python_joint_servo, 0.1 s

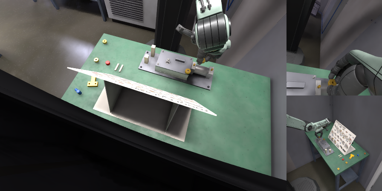R joints -19 40 38 29 -103 -132, 538 249 931, -2 2 -100, -87 49 3, 14, tips 20 38 148, 31 71 150, 8 71 149, -13 51 67. Torso joints 841. Base. Camera 978 136 1405, -37 -14 -92, -33 94 -1
arm.servo_j([-0.333, 0.694, 0.660, 0.506, -1.805, -2.297])
arm.gripper.move(0.014)
arm.move_thumb(0.020, 0.038, 0.148)
arm.move_index(0.031, 0.071, 0.150)
arm.move_middle(0.008, 0.071, 0.149)
arm.move_ring(-0.013, 0.051, 0.067)
torso.move(0.841)
base.move(0.000, 0.000, 0.000)

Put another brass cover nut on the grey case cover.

arm.servo_j([-0.348, 0.705, 0.636, 0.440, -1.857, -2.417])
arm.gripper.move(0.000)
arm.move_thumb(0.021, 0.055, 0.142)
arm.move_index(0.030, 0.063, 0.147)
arm.move_middle(0.008, 0.062, 0.146)
